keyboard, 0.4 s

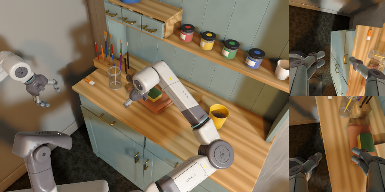R -33 764 710, -20 89 41, 72 -15 68, 75, tips 0 -47 146, 12 46 147, -12 45 147. L -418 767 727, 21 94 27, 57 -34 74, 61, tips 0 39 145, 12 -38 147, -12 -39 147. Camera 1727, 1 72 69, 100 -2 0

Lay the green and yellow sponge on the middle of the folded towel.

R> a8 r3 s11 i1 l1 x1 L> x1
